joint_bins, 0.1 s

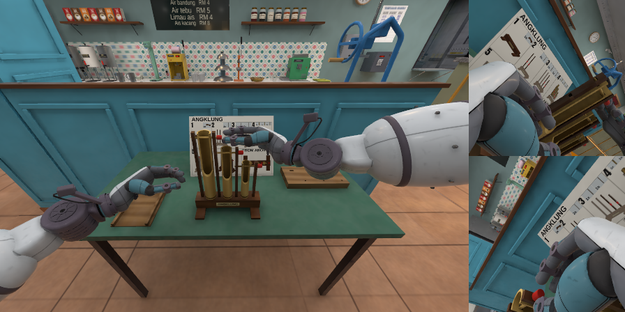R joints 153 52 -129 128 145 23 51, 689 16 309, 3 100 -3, 98 -4 -18, 17, tips 22 39 153, 34 76 154, 9 76 154. L joints 38 68 -16 127 142 -13 13, 618 176 203, 1 -100 -1, -100 -1 0, 20, tips 21 -38 153, 30 -78 154, 5 -78 155. Torso joints 293. Base. Head 0 33. Camera 263 0 522, 84 0 -55, 0 -100 0

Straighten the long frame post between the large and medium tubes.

128 128 128 128 127 128 128 46 128 126 128 128 130 128 128 131 128 128 128 128 128 128 128 128 43 128 128 128 128 128 128 128 128 128 128 128 128 128 128 128
